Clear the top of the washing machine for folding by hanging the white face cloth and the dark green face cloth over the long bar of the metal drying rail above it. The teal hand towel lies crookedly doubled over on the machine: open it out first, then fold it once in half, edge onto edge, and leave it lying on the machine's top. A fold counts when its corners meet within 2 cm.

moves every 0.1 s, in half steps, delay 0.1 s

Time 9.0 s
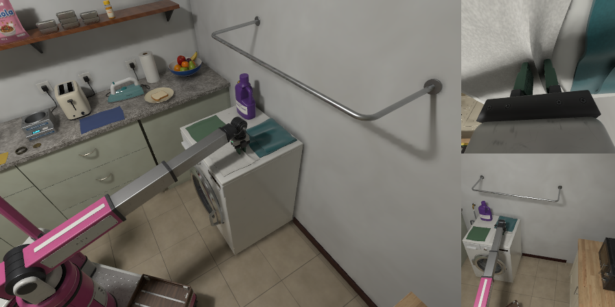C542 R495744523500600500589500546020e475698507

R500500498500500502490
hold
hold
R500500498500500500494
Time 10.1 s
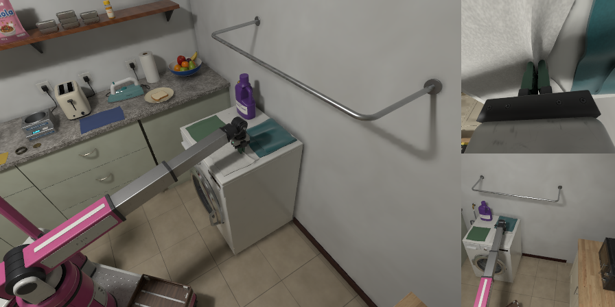C542 R495744523500600500589500546005e475698507

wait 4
R498476496502500498500
R494450496502498496500
R492426494502498494500
R494412492504498494500
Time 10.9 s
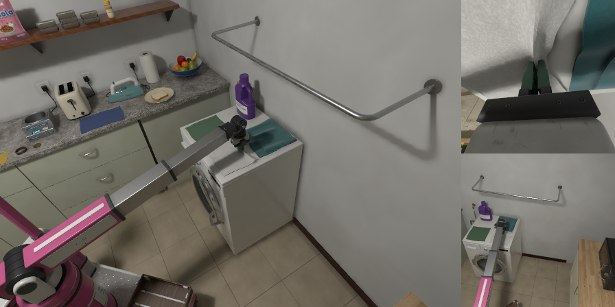C542 R494737522501600501588499547005e473690506

R494404484504500492500
R494400478504500492500
R492396474504498492500
R492394470504498492500
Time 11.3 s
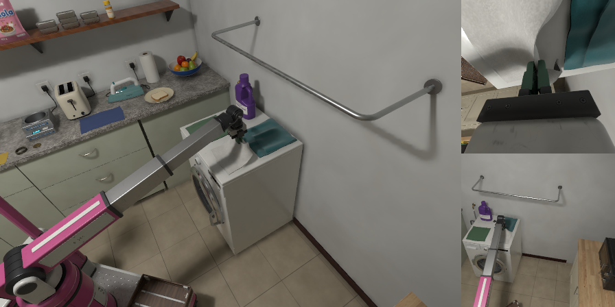C542 R493717519507600504588492547005e469671501

R494394468504498492500
R494394468504498492500
R494394470504498492500
R496396470504498492500
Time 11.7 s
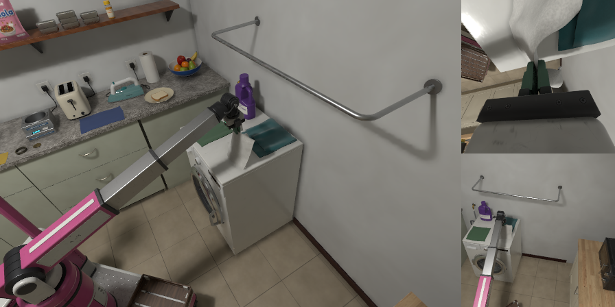C542 R491694513512599507586486548005e465651494

R496394472504498492500
R498392474504500492500
R500392476506500492500
R502394476506498492500
